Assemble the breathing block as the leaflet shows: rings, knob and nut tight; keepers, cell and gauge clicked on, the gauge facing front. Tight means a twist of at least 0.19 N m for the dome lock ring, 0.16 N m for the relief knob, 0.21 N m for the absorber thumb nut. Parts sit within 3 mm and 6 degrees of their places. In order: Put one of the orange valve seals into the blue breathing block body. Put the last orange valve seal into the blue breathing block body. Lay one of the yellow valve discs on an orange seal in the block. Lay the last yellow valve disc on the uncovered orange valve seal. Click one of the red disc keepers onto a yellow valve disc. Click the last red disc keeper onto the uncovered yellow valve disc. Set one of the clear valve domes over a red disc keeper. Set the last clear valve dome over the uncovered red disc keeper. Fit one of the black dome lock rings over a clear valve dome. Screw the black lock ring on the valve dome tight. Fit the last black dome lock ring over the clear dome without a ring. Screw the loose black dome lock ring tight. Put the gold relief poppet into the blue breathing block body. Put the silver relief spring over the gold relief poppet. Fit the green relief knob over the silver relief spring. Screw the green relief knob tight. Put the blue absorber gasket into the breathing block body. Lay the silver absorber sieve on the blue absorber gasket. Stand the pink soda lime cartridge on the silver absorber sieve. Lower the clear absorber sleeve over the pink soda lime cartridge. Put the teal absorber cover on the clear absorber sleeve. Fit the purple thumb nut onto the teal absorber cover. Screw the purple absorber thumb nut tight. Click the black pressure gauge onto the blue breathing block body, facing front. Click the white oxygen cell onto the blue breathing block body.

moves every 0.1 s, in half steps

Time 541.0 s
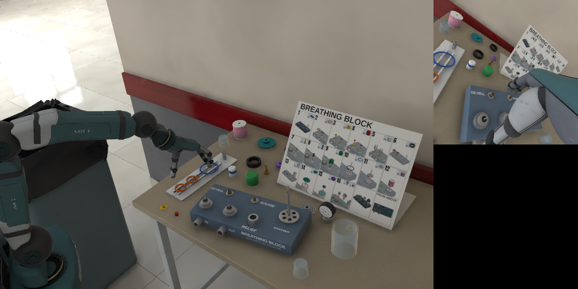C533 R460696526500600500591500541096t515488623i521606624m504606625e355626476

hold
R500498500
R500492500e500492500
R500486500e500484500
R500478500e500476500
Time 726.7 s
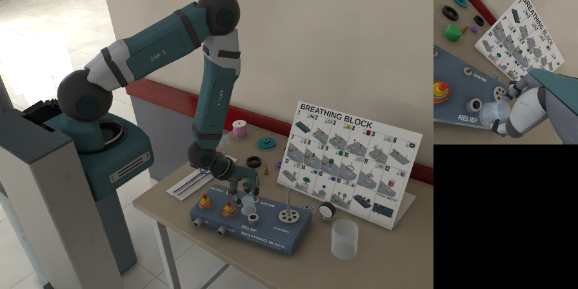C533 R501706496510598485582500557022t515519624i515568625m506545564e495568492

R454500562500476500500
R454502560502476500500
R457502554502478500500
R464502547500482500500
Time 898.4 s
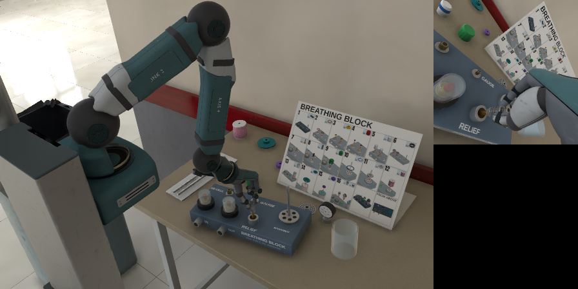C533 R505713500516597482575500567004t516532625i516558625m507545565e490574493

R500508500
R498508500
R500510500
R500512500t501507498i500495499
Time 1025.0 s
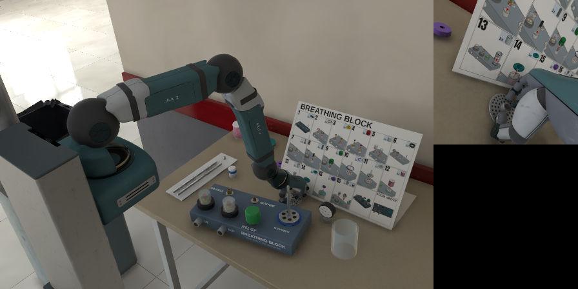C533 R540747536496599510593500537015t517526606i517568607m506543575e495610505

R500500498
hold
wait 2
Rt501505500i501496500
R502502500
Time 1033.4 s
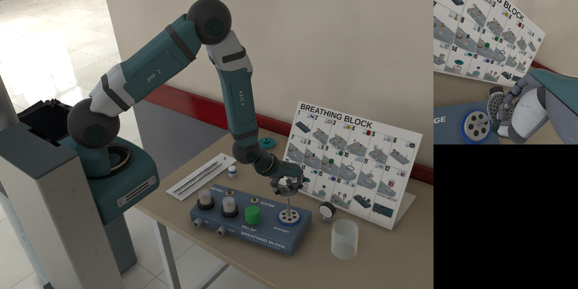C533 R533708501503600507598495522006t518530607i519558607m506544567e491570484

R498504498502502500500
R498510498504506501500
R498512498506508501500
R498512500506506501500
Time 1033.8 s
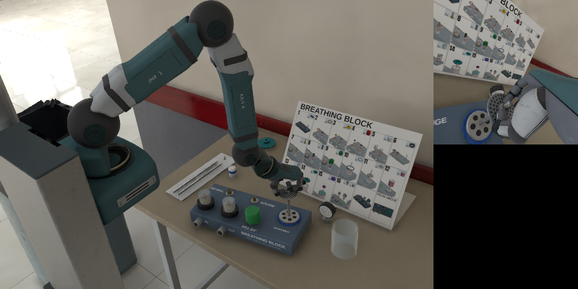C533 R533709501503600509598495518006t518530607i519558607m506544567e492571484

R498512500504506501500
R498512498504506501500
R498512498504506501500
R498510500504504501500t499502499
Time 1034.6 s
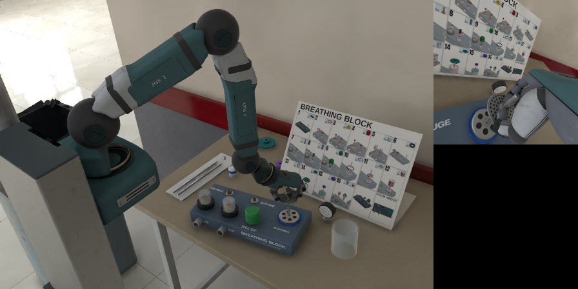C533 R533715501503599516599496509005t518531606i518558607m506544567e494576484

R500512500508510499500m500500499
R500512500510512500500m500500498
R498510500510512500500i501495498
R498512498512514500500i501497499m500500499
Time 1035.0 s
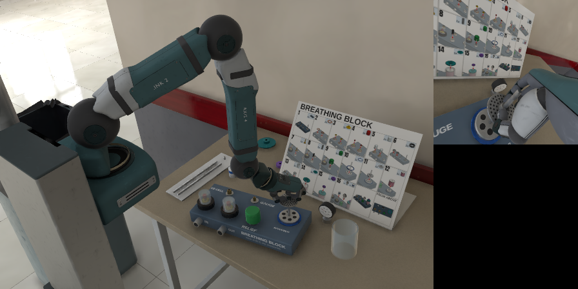C533 R533717501505597523600495500005t518531606i519558608m506544565e496580484

R498512498514518500500t499500500i500497499m500500501
R500512500514516498500m500500502
R498512500512514498500
R498512498510510500500t500500499m500500502
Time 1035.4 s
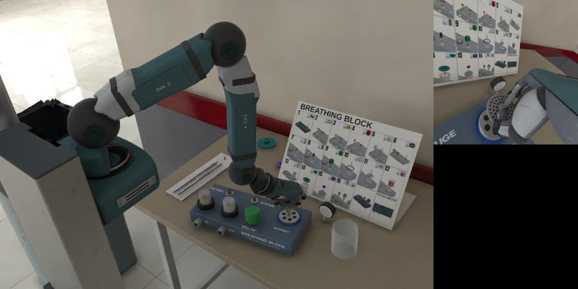C533 R533720501508595532599495489005t517531607i518558608m506544566e498584484

R500512498506506499500
R500512500
R500512500
R498512500t500501500
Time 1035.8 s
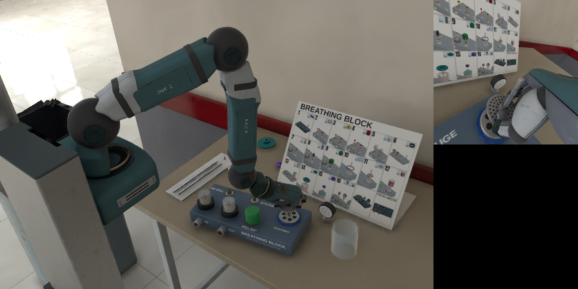C533 R533722501509594533599495487005t518530606i518558608m506544567e499587484

R498512500
R498512500
R500512500
R500512500
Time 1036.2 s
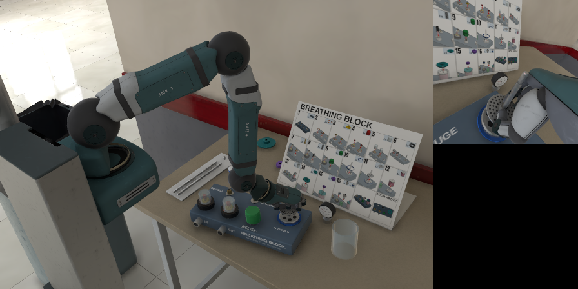C533 R533724501509594533599495487005t518531606i518558608m506544568e499589484

R500510500
R500510500
R500510500
R500512500
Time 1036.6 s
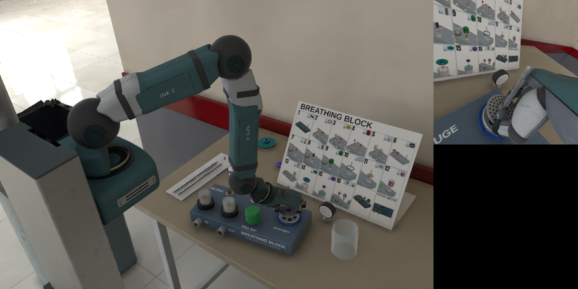C533 R533727501509594533599495487005t518531607i518558608m506544568e500592485

R500512500
R500512500
R500510500
R500510500
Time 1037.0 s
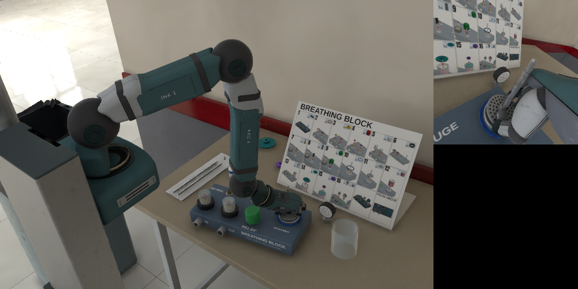C533 R533730501509594533599495487005t518531607i518558608m506544568e501594485

R498510500
R498508500
R500504500
R500502500
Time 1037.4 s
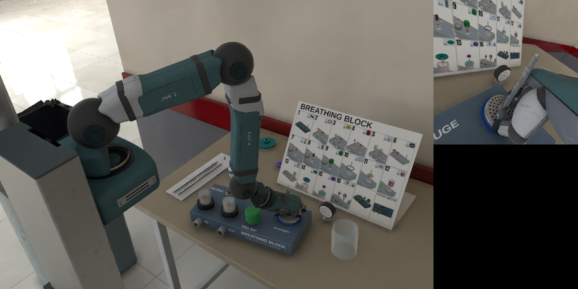C533 R533731501509594533599495487005t518531607i518558608m506544568e501596485

hold
hold
Ri500498499
Ri500499500
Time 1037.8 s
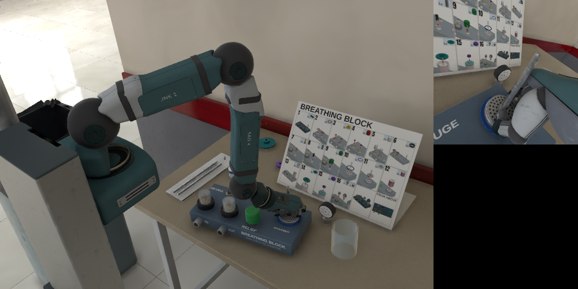C533 R533731501509594533599495487005t518531607i518558608m506544568e501596485

R500502500t500499500i500501500
Rt500496500i500504500
Rt499494500i499507499
Rt499492501i499510499m500500502
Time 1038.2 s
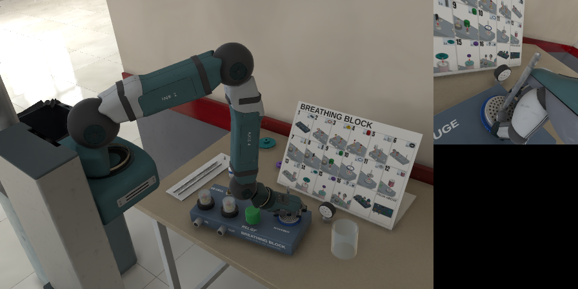C533 R533731501509594533599495487012t518527606i518563608m506544568e501596485

Rt499492502i499507500m500499505
Rt499493500
Rm500500504
hold
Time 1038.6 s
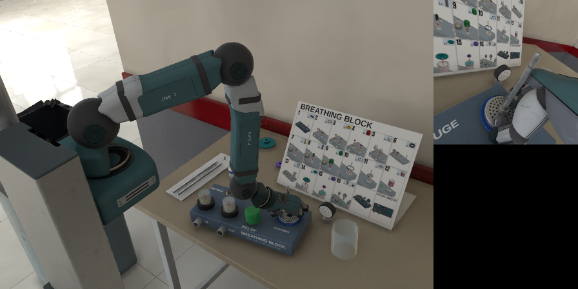C533 R533731501509594533599495487020t517520606i517568608m506544573e501596485

R498500498t499498500m500500502
R498496498t500499500
R500490500t499500500
R502476500t500504500
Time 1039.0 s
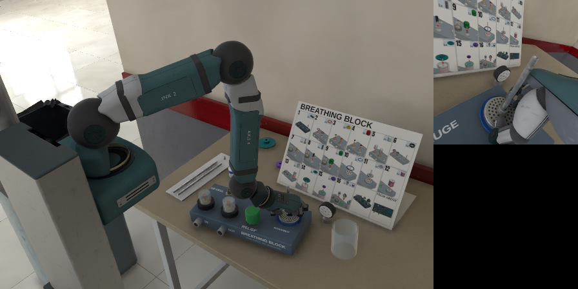C533 R532730501509594533599495487021t516520606i517568608m506543574e501595485

R500458498t500506500
R500436498
R500420498
R500412500496496501500
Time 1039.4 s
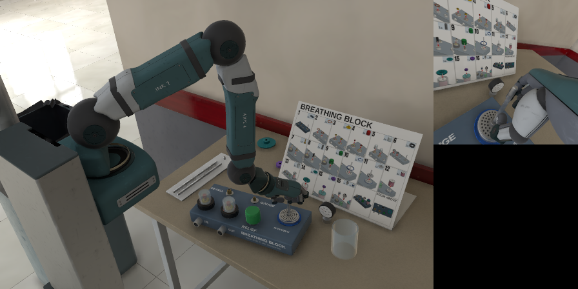C533 R533715501509594533599495487016t517525606i517568608m506543574e497583484

R499412504491490503500
R498416510490486502500
R497424518488482502500
R495440534488478500500
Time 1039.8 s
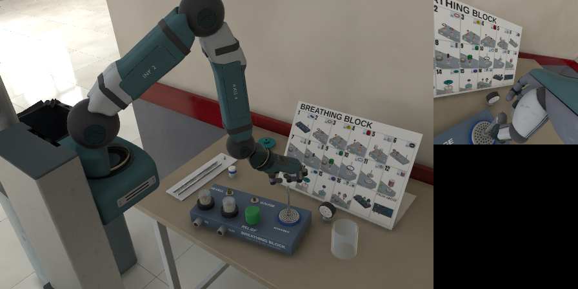C533 R532698503505597525600495499016t517525606i517568608m506543574e488564482

R493458547490478500500
R489472559492476501500
R488482567492476501500
R487486573492474499500
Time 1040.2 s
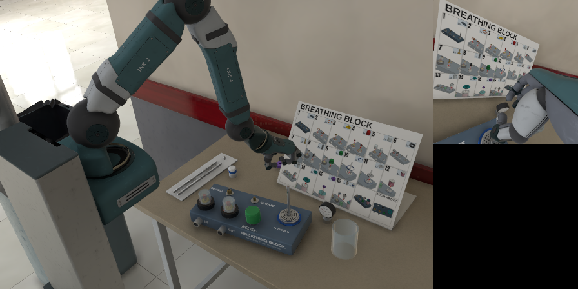C533 R529693515501598519598496517016t517525606i517568608m506543574e481558487

R484488574494474499500
R486490577494474501500
R486490577494474501500
R484490576494476499500
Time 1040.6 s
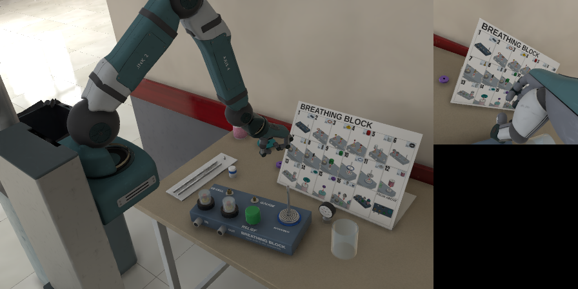C533 R526691530498599514594497535016t517525606i517568608m506543574e476557494

R482488576494476499500
R484488578492474499500
R484488578492474499500
R482488580494474497500
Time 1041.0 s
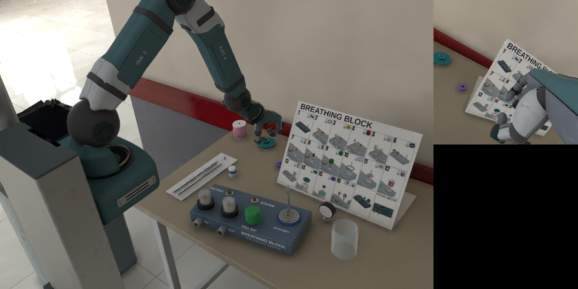C533 R523688544498600508586498550016t517525606i517568608m506543574e472557501

R479486582494474497500
R479486584494474497500
R481488586494474497500
R482490588494476497500
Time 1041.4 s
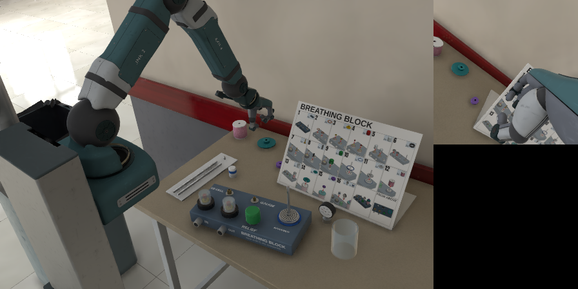C533 R519685564499600502574499568016t517525606i517568608m506543574e468558507

R482492590494476497500
R480494590494478497500
R478494590496478497500
R478494592497478495500
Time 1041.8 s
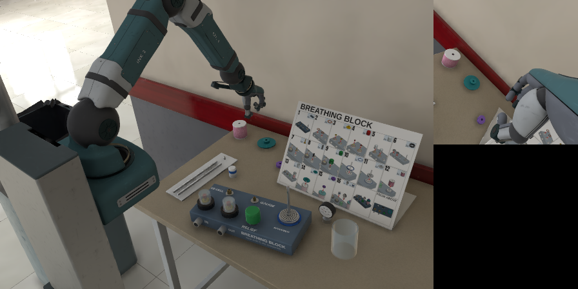C533 R514684582501600498561501579016t517525606i517568608m506543574e464562515

R478494590497478495500
R478494590499480496500
R478494588499480496500
R478494588499480496500
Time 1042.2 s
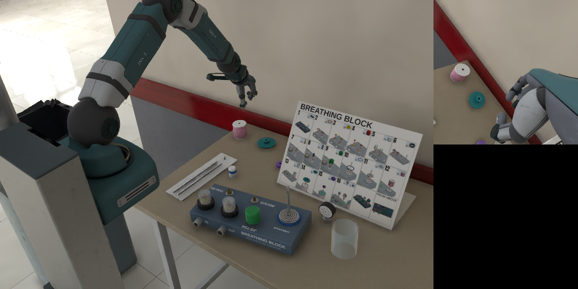C533 R511683599505600496550501587016t517525606i517568608m506543574e461568522

R478494588499480494500
R478494588499480494500
R478492588499482496500
R478492590499482496500
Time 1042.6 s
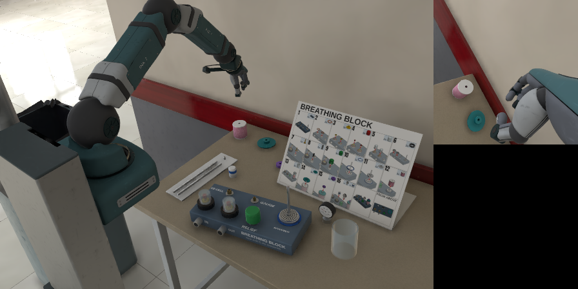C533 R506682617509599495537501593016t517525606i517568608m506543574e459577530

R480492588499482494500
R480494588501484494500
R481494584501484494500
R480494574501486494500
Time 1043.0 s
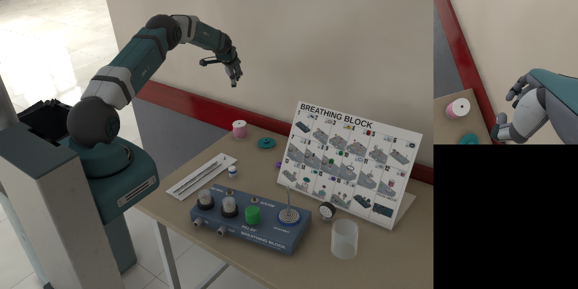C533 R502680636514599496525501597016t517525606i517568608m506543574e456591537

R483494560501488496500
R491496533
hold
R500500502
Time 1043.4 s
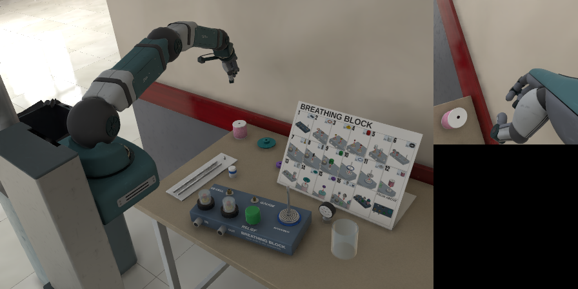C533 R500680644516599496520501598016t517525606i517568608m506543574e455600540

hold
hold
R496498512500496498500
R495496521
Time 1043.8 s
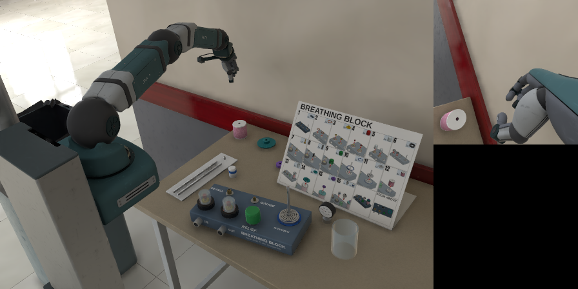C533 R499679645516599497519500598016t517525606i517568608m506543574e455601540

R495498517
R499500508500498500500
hold
R500498498500500500500
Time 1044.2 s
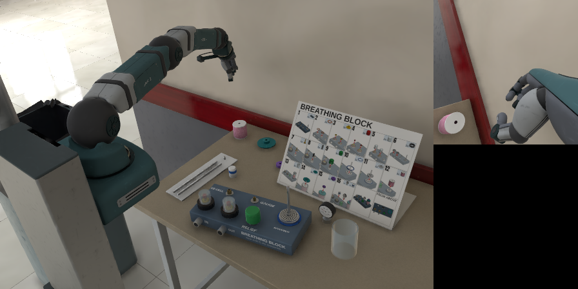C533 R499679647517598497518500598016t517525606i517568608m506543574e454606541

hold
Rt501498504i499504506m500500504
R502500500t501488514i500515515m499503521
Rt501475518i501529516m498525542
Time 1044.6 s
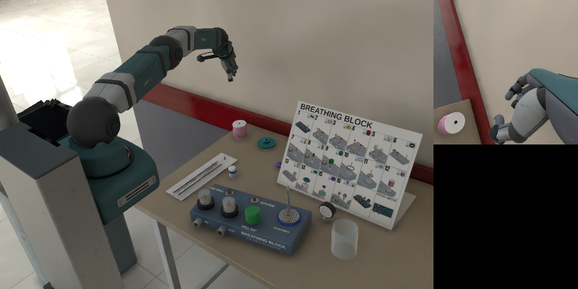C533 R499679647517598497518500598027t518519615i516578619m506543587e454606541

Rt500469513i505531509m498549544
Rt499474504m499558529
Rt498485499
Ri501503500m500521501
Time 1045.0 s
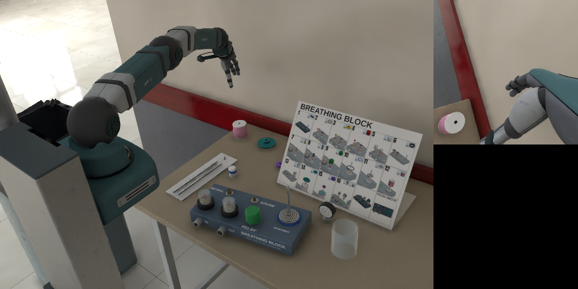C533 R499679647517598497518500598096t516489623i521605624m504602625e454606541

hold
Rt499499500
hold
R500506500e500506500
R500518500e498518500
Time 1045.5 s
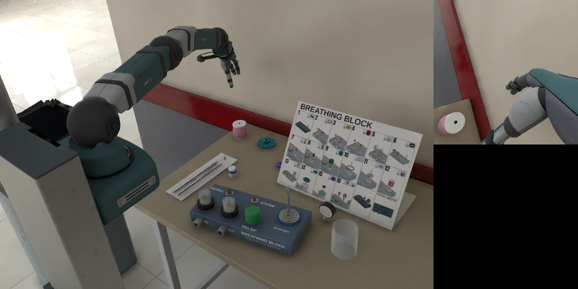C533 R499680647517598497518500598096t515488623i521606624m504606625e454607541

R500530500e498530500
R500540500e500538500
R500546500e500542500
R500542500e500540500
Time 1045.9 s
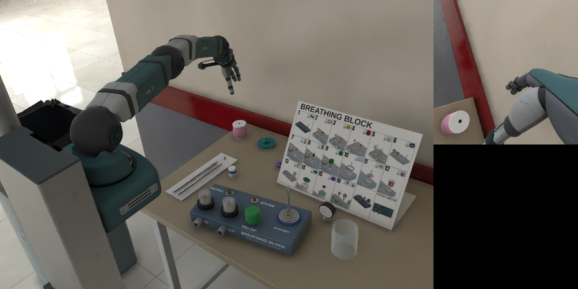C533 R499688647517599497518500598096t515488623i521606624m504606625e454615541

R500532500e500532500
R500526500e498528500
R500532500e498532498
R500536500e498536498
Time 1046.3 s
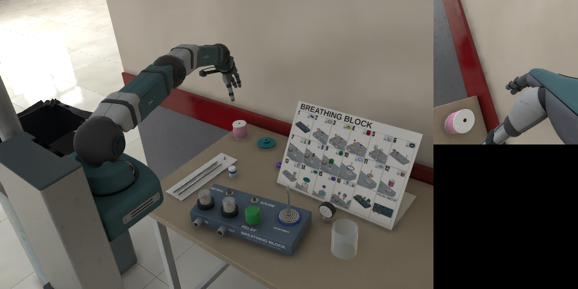C533 R499694647517599497518500598096t515488623i521606624m504606625e454622541

R500538500e500538500
R500538500e500538498
R500536498e500536500
R500540498e500538500
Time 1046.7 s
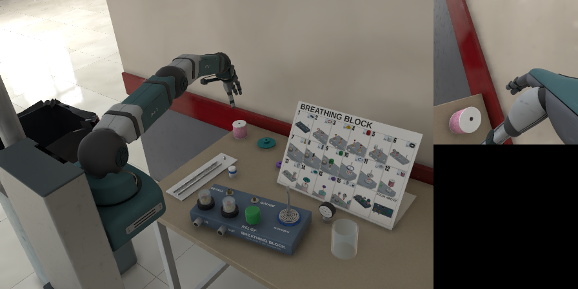C533 R499702647517599497518500598096t515488623i521606624m504606625e454630541

R500544500e500546500
R500546500e500548500
R500546500e500546500
R500540500e500542500
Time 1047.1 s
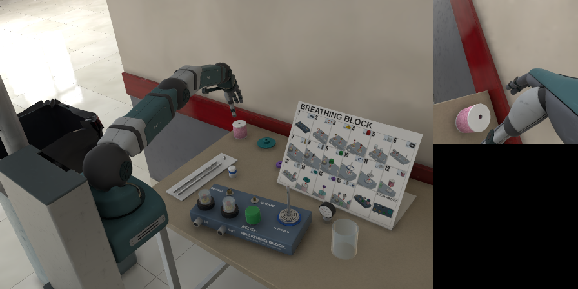C533 R499713647517599497518500598096t515488623i521606624m504606625e454639541

R500542500e500542500
R500540500e500540500
R500536500e500536500
R500530500e500532500
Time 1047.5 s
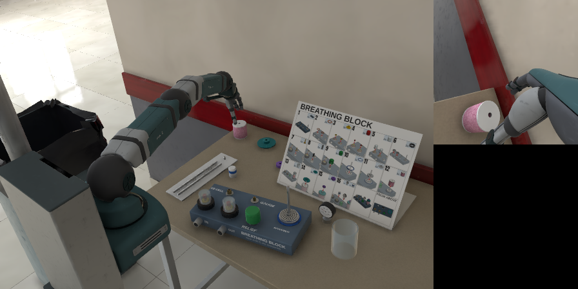C533 R499721647517599497518500598096t515488623i521606624m504606625e454648541

R500522500e498526500
hold
hold
hold
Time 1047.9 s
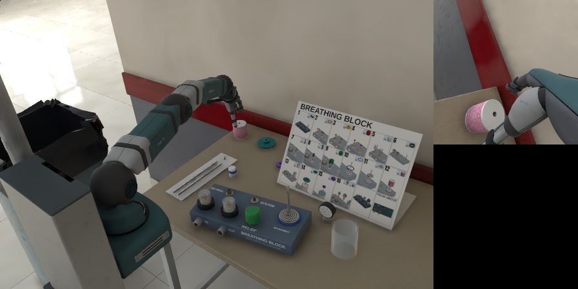C533 R499724647517599497518500598096t515488623i521606624m504606625e454651541

R500502498
hold
Rt500504501i500496501m500497500
R502506498t500505501i500495501m500499500
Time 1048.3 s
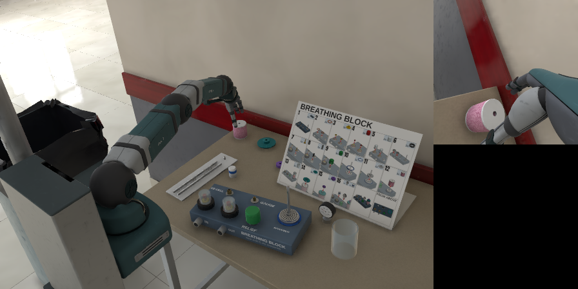C533 R499724647517599497518500598096t515488623i521605624m504606625e454651541

R504512499t500503501m500498500
R506518499t500506501i500494500m500495500
R506522499i500495500m500491500
R504526499i500495500m500489500
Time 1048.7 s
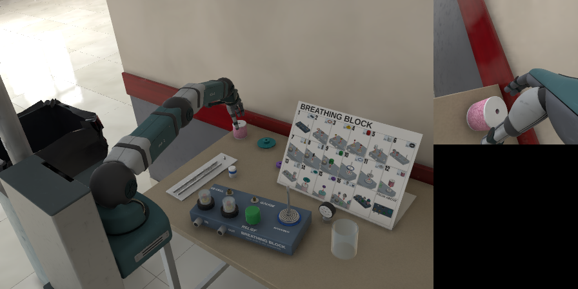C533 R500727647517598496518500598090t515494625i521598625m504602625e455655541

R502526500t500503499i500495500m500495500
R500524500t500503500i500495500m500495500
R500518500t500504500i500496500m500496500
R500512498t500505500
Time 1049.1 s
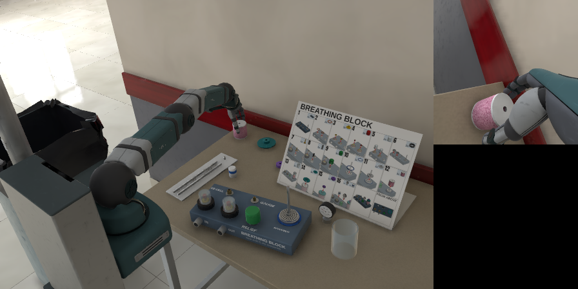C533 R500732647517598496518500598078t515499625i521591625m504592625e455660541

R500508500i500497500m500499500
R500504500t500501500i500499500m500499500
Rt500501500
hold
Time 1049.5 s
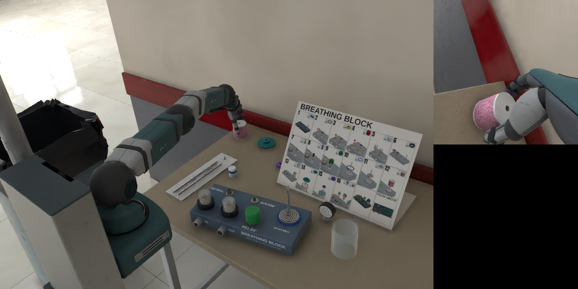C533 R500733647517598496518500598072t515502625i521589625m504590625e455660541

hold
R498500500i500499500
R496500499t500505500i500496500m500498500
Rt500504500i500495500m500495500
